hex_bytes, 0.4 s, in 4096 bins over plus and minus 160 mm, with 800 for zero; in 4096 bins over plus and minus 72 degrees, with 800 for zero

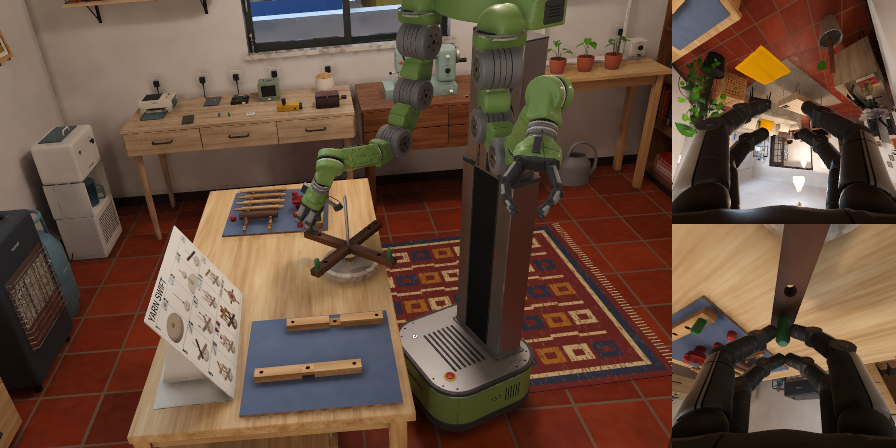R -165 912 1624, -39 90 21, -43 3 -90, 11, tips 18 -14 146, 18 13 147, -18 7 144, -18 -6 144. L 340 570 1011, -30 70 -65, 91 0 -42, 37, tips 19 27 146, 18 -26 146, -18 -26 146, -18 26 147. Base. Camera 1032, -4 50 87, 100 7 0

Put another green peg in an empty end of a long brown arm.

81280283A800800800FFF8007F280380081A812800800800800800800800800800800800800B55800800800800800800800800800800800800800800800
